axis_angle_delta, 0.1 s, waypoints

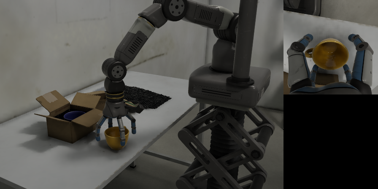R 283 381 50, -1 0 -100, 60 80 0, 113, tips 0 -63 123, 63 0 123, 0 63 123, -63 0 123. Camera -275 1170 534, 47 -82 -33, -86 -50 0

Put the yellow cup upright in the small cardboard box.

position: 0.0 0.0 0.0; rotation: 0.42 -0.63 -0.65 0.8; gripper: 10.1; thumb: 0.0 0.7 0.0; index: -0.6 0.0 0.0; middle: 0.0 -0.6 0.0; ring: 0.6 0.0 0.0
